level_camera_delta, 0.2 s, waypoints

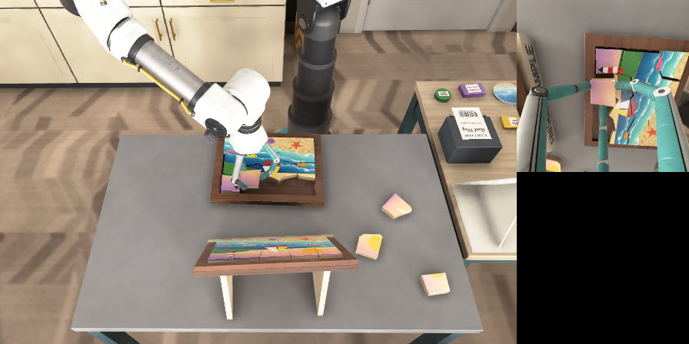R -35 844 556, 0 100 0, 48 0 88, 47, tips 0 -30 199, 27 15 199, -24 15 200. Base. Camera 1734, -1 83 56, 100 2 0

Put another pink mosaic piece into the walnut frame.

R499500500500501500485t500505499i492495498m504498499 B500500500
